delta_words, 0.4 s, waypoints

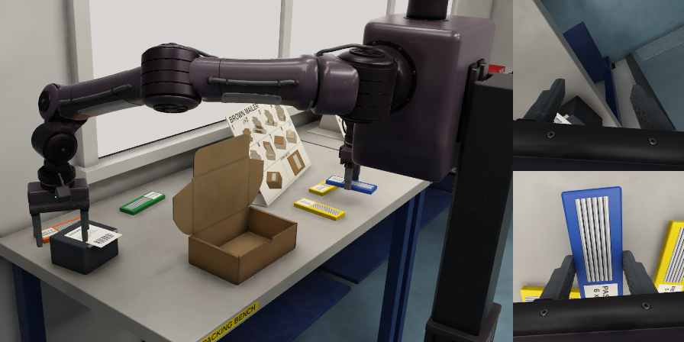R 325 670 1680, 1 100 0, -50 0 -87, 53. L -371 564 1055, -3 100 8, -94 0 -33, 76. Base. Camera 737, 2 36 93, 100 -4 0

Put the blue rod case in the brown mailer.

R left 95 up 29 near 104 ccw 25 close 13 L left 1 down 1 tipaway 0 B500500500
